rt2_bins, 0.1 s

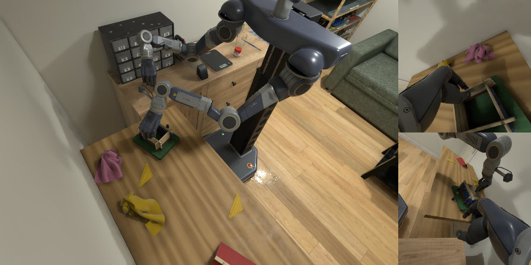R 465 -300 132, 5 15 -99, 34 93 16, 21, tips 15 22 124, 15 72 126, 6 43 74, -10 40 66, -21 39 60. L 621 -46 105, 0 0 -100, -90 -43 0, 0, tips 15 -39 125, 17 -55 126, 7 -44 74, -10 -40 66, -21 -39 59. Base. Camera 777 496 904, -37 -44 -82, -83 55 8

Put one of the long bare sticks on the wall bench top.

0 128 128 128 128 128 128 200 128 128 128 128 128 128 128 128 128 128 128 128 128 128 128 128 128 131 128 128 128 255 128 128 128 128 128 128 128 128 127 128 128 127 128 128 128 128 128 128
